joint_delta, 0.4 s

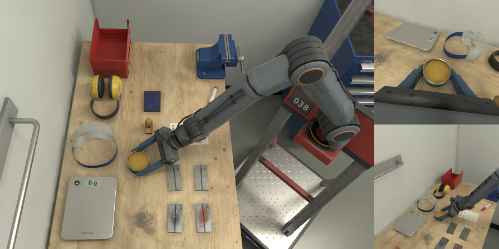R joints 40 31 116 -22 -19 -165, 620 -444 22, 66 -40 -64, -52 -85 0, 83. Torso joints 611. Camera 918 -22 1193, -40 -30 -86, -68 73 7

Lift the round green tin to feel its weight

R500476500470521531487
